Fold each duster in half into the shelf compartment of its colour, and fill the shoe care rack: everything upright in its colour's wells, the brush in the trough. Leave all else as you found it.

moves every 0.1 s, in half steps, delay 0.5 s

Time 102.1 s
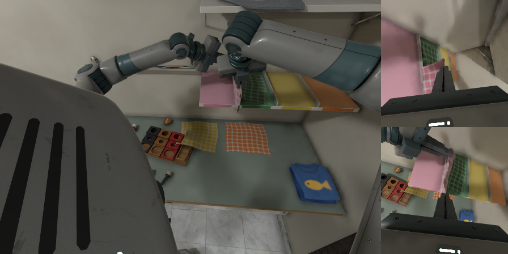C545 R544587393523580555597478491003e589544298 L548587436587540529542409496002e410581394

R506500556501500497500 L506498556
R504498543 L505496544
R504498528 L503496529502498499500
R502498513 L503496515
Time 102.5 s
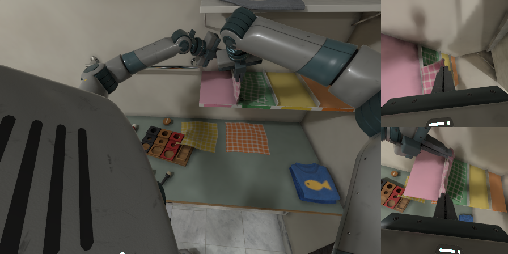C545 R545588406524580555597477491003e583546303 L550588449587540529542410496002e416581395

hold
hold
hold
hold
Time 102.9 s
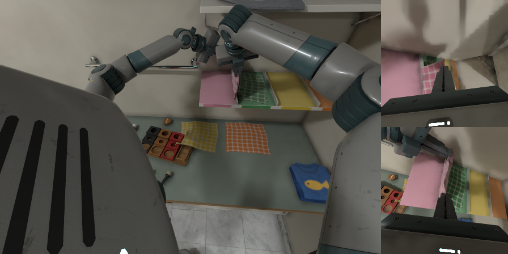C545 R546589414525580554597476491003e577547307 L550588458587540529542409496002e421582396

hold
hold
R499500496 L499500496
R498502497 L497504495499500503500
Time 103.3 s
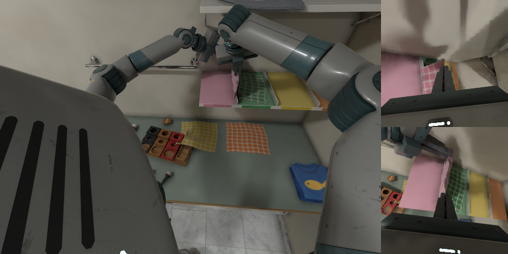C545 R546588415525580555597476491003e576547308 L551588459587539530542409496002e421582396

R495508496501500497500 L492512496499500506500
R492514496 L491516497500500507500
R489520495501500494500 L488522496501500509500
R488522496 L488526496500500512500
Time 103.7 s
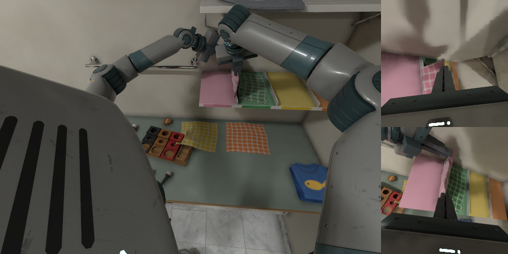C545 R546589415525580555597476491003e576547308 L551588459587539530542409496002e421582396

R486522497499500496500 L485526495502500513500
R486520497499500496500 L483522497502500513500
R485518495499500496500 L482518498502500513500
R483516497501500494500 L482516498500500512500
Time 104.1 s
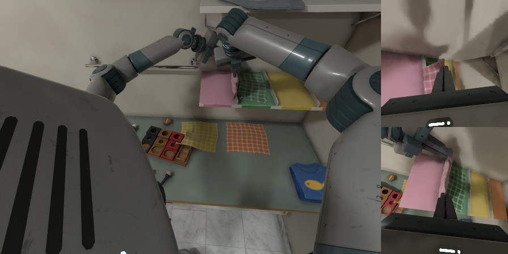C545 R545591415526579555596474491003e576548308 L549591459586542530545411496002e421583396

R482516498 L482516498500500512500
R482516498499500496500 L482516498500500512500
R483516499499500496500 L482516498500500512500e502490499
R483516499499500496500 L482516498502500513500
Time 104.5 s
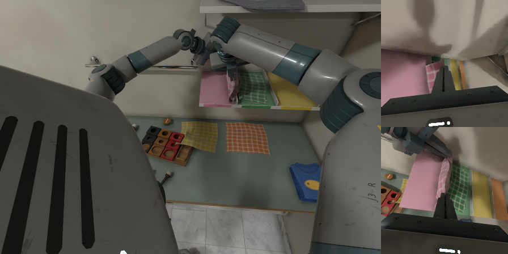C545 R542595415529579555595471491003e574550310 L546596459582548530552415495002e420582396

R482516498499500496500 L482514498503500512500
R479516497499500496500 L482514498503500512500
R479516497499500496500 L480514499500500512500
R482514498499500496500 L479514497500500512500
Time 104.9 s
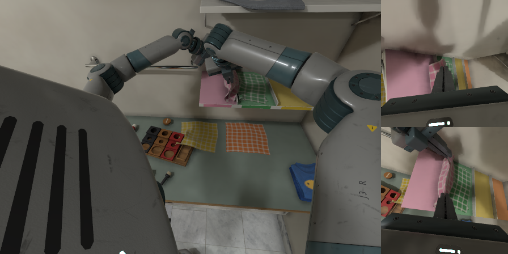C545 R539598416531578555595469491003e571551312 L543599460579554530558418495002e419581396

R483514499499500496500 L480514499500500512500
R482514498501500494500 L482516498502500513500
R481514496 L482514498502500513500
R481514496499500496500 L482514498502500513500
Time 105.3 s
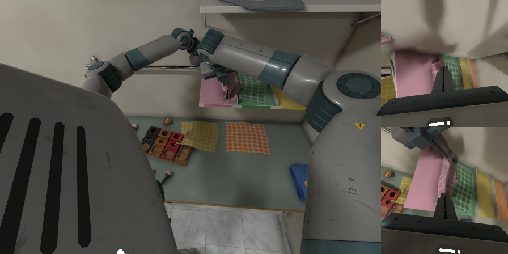C545 R536601416533577555594466491002e568552313 L540602460575559531563423494002e418579396

R482514498499500496500 L480512499500500512500
R481514500e473508513 L480512499500500512500
R483514499501500497500e476506511 L480512499500500512500
R484512498499500496500 L482512498503500512500
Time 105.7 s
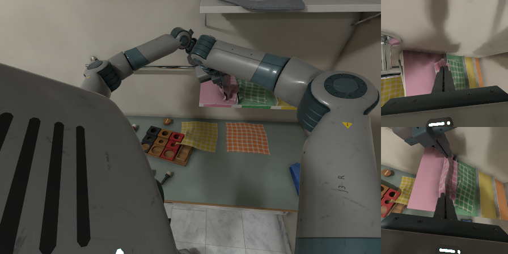C545 R532604416535576555593464491002e565553315 L536605460570564531569427494002e418578395

R483512497 L482510498503500512500
R483510497499500496500 L483510497502500513500
R484512498501500494500 L482512498500500512500
R484512498 L484512498500500512500
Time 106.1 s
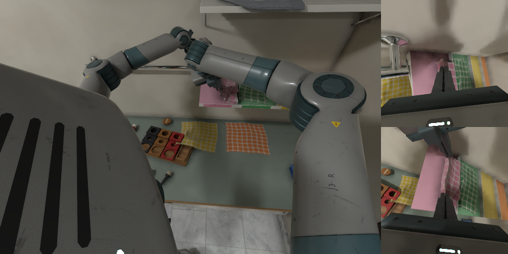C545 R529607417537576554592462491002e562554317 L533608461566569531573432494002e418577395

R483512499499500496500 L483512499500500512500
R483510499499500496500 L480510499502500513500
R484510498 L480510499502500513500
R486510500501500497500 L481512496502500513500
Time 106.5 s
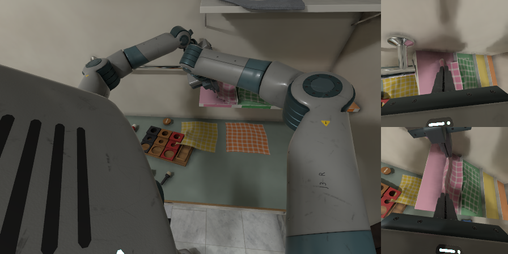C545 R526609417539575554591459492002e559554318 L530610461561573532578438493002e418576395

R487510499501500497500 L483512497502500511500
R487510499499500496500 L484510498502500511500
R491506497 L487506499
R491504497501500497500 L492502498501500504500
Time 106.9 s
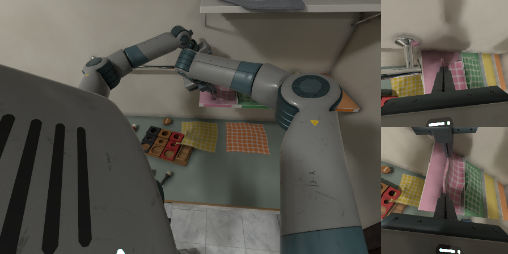C545 R524612417540574554590457492002e555556319 L526612462556577532582444493002e418575395

hold
R498500497 L499498496499500503500
L499498496
hold
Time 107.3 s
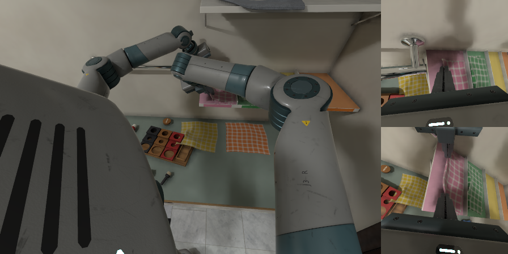C545 R521614418542573554589455492002e552557320 L524614462551580533585449492002e418575395

hold
hold
hold
hold
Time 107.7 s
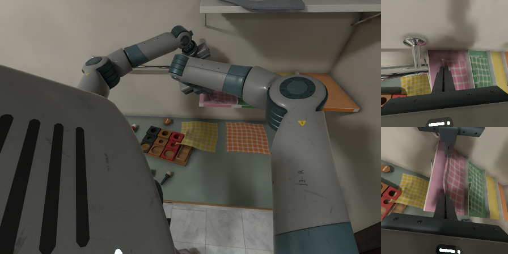C545 R521614418542573554589455492002e552557321 L523615462550580532586450492002e418575395

R501498494 L501496494
hold
hold
L499498496
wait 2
R499496498 L499496498501500502500
R498496501 L498496501502500506500
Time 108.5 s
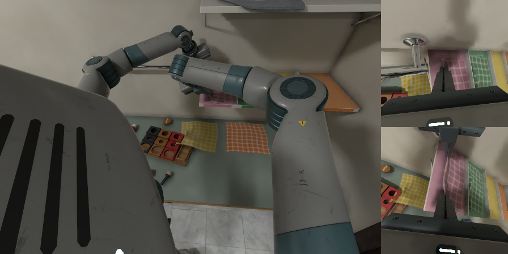C545 R521614418542573554589455492002e552557321 L523615462550581532586450492002e418575395

R496496505 L498498504503500512500e527486501
R496498508 L497500507504500517500
R497498509 L497500509503500519500
R498498511500498500500 L497498509503500519500
R497496509 L497498507502498518500
R496496505 L498496504502498513500
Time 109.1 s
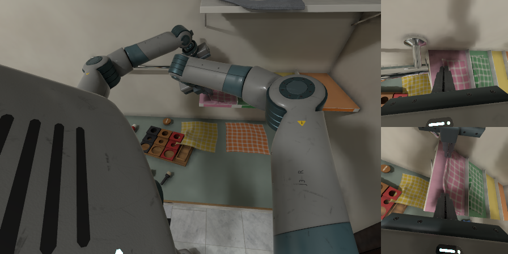C545 R520614418542573554589455492002e551557321 L523615462548582533588452492002e420574395

L498496501
L499496498502500503500
hold
hold
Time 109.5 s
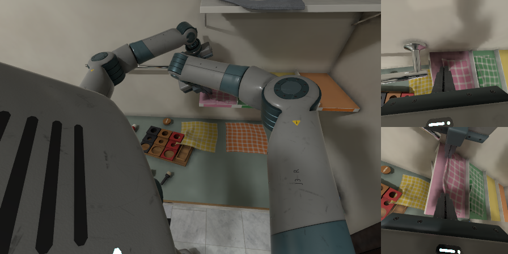C545 R520614421542573554589455492002e549558322 L522616464538586534592462491002e426571396

hold
R501498497500502500517 L501494497500500500514
R502498499 L499492498498500501500
hold
